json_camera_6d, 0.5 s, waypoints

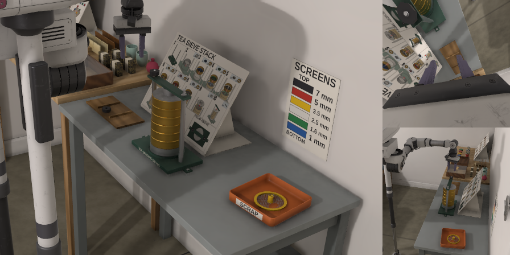R -189 -236 1928, -5 89 45, -95 9 -29, 50. Base. Camera 959, 5 -89 -46
{"arm": {"position": [-0.189, -0.236, 1.928], "rotation": [0.300, 0.442, -0.846, -0.953, 0.094, -0.288], "gripper": 0.050}, "base": [0.000, 0.000, 0.000]}

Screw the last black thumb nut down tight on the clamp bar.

{"arm": {"position": [-0.272, -0.197, 2.046], "rotation": [0.791, 0.312, -0.526, -0.610, 0.334, -0.719], "gripper": 0.050}, "base": [0.000, 0.000, 0.000]}
